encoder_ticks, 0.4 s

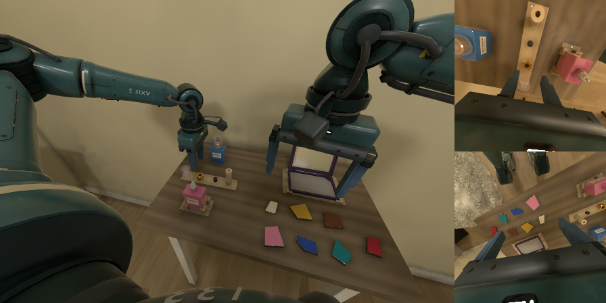R joints 108 13 -78 101 -70 101 -88, 352 14 1016, 0 0 -100, 0 100 0, 110. L joints -45 123 38 110 -72 72 -38, 422 318 881, 0 0 -100, -97 -23 0, 43. Torso joints 286. Base. Camera 106 40 1228, 71 37 -60, 47 -88 0
3271,2194,1157,3193,1252,3203,1042,110,1534,3445,2481,3295,1230,2869,1617,43,286,0,0,2048

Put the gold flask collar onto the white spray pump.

3271,2194,1157,3193,1252,3202,1042,110,1481,3457,2462,3280,1199,2808,1622,40,286,0,0,2048
